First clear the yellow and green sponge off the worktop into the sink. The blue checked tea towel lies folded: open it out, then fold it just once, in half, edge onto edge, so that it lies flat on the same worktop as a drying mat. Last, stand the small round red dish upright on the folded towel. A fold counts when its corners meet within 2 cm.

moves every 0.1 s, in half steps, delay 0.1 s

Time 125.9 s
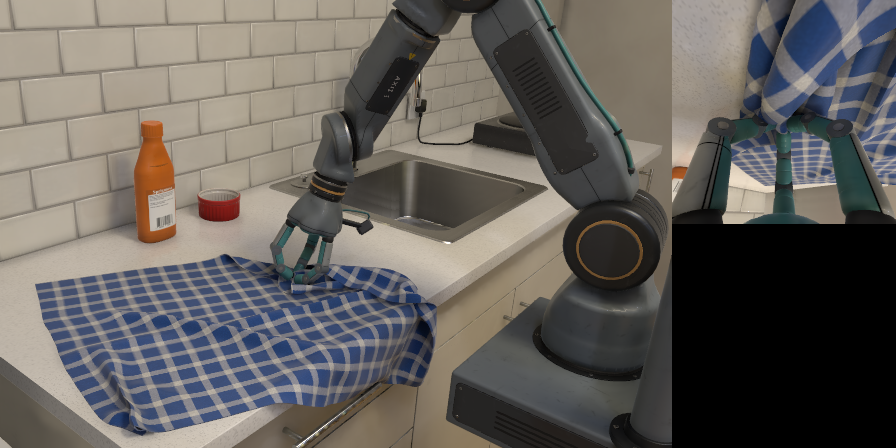C521 R492618499470595492478485404010t500484643i510506641m490506641e552495480

R505496503t500502500i498499500m501499500
Ri500500501m499500501
Rt500499501i502501502m497502502
Rt500498502i503501503m496502503
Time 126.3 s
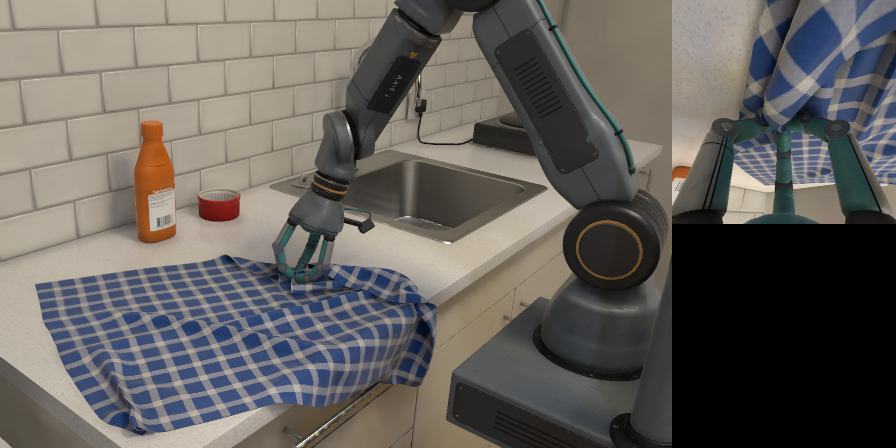C521 R493618499470595492478485404008t500486643i510506643m490505642e552495480

R502498499t500497502i503502502m496502502
Ri503501502m497502502
Ri502501501
Rt500499501i502501501
Rm499501501
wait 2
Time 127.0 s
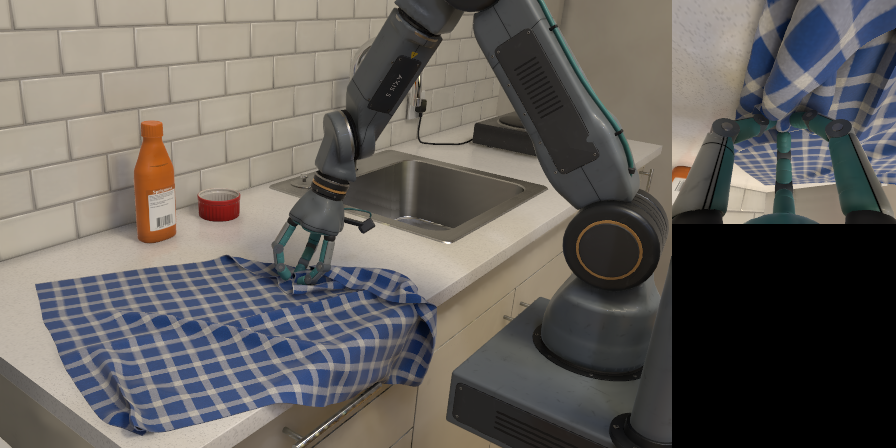C521 R493618499470595492478485404018t500483646i514508646m485509646e553495480

hold
R502496501t500501500i499499500m501499500
R504492501t500504499i495497498m506497498
R505490503t500508497i490494495m511494495
R506492500t500512495i486492492m514492492
R504496501t500510495i488493493m511493493
R504498501
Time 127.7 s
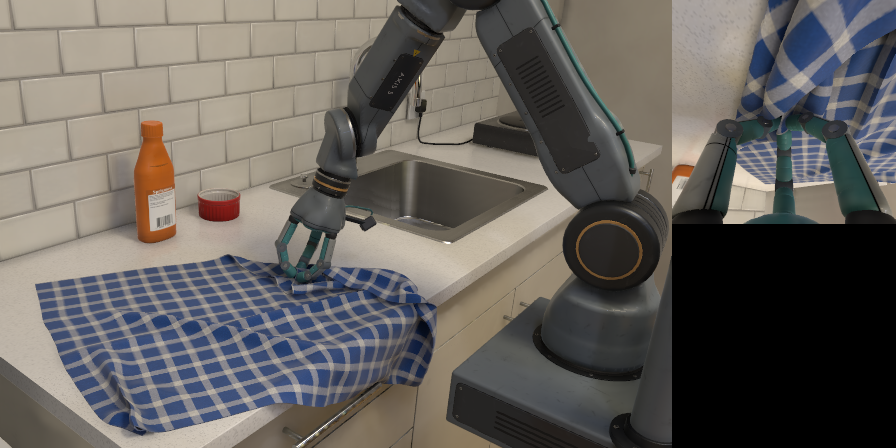C521 R494616500470595492478485404004t500489644i509505644m493504643e553494480

R505500503m508496496
hold
R504500501
R504500501
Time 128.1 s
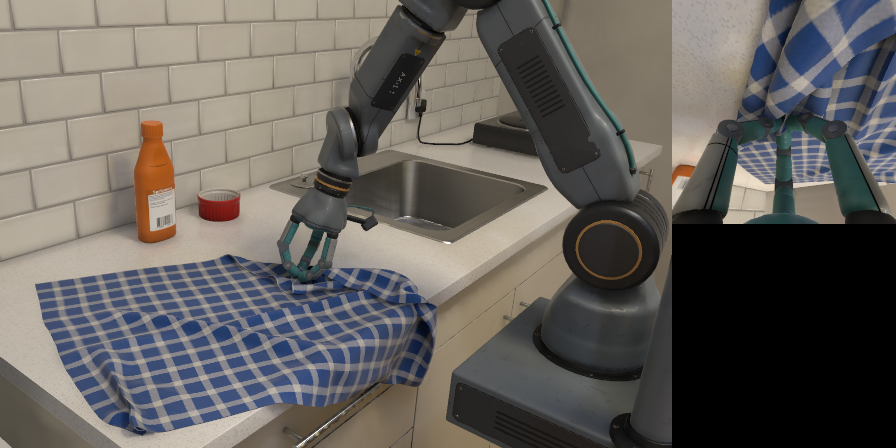C521 R494617500470595492478485404002t500489644i509505644m494503642e554494480

hold
R502494501
R507476508
R510456518
R512440526
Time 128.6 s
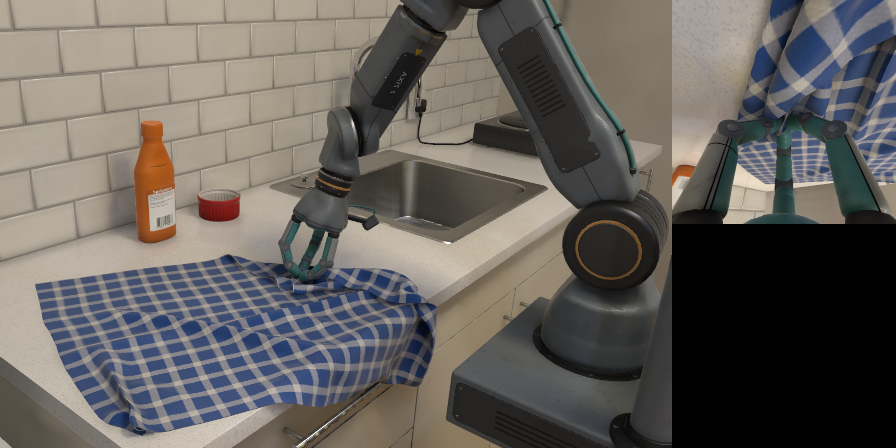C521 R495616500470595492478485404002t500489644i509505644m494503642e554493480

R512438528
R510454520
hold
Ri488494494
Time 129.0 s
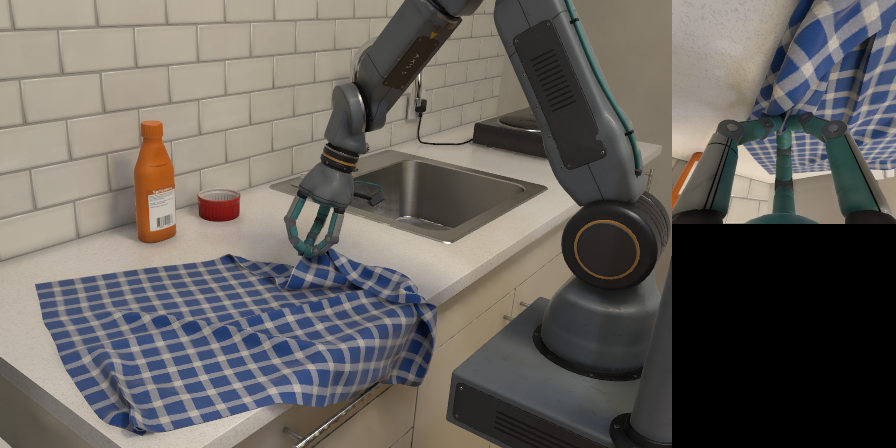C521 R497606504470595492478485404002t500489644i509505644m494503642e561490479

hold
R500498500t500508496
Ri488493493m508496495
R504496505499502498500
R517488528499510498500
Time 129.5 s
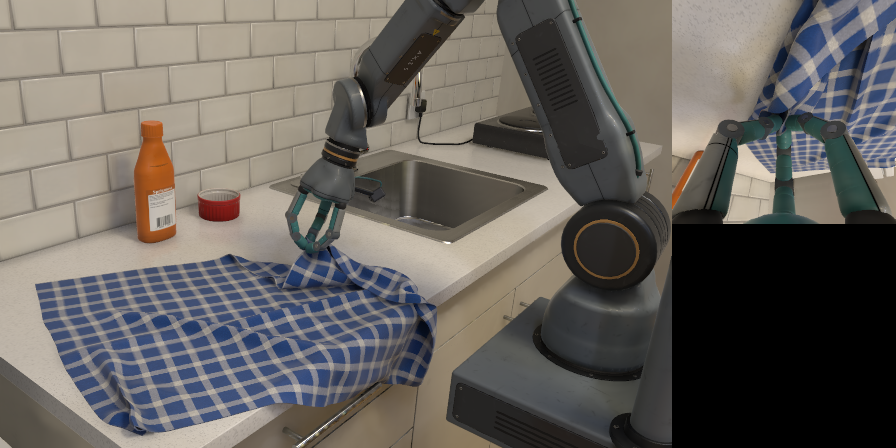C521 R497605505470595492478485404002t500489644i509505644m494503642e561489478

R531478555499520498500
R543472575499526498500
R548472584499528498500
R547478588501528498500
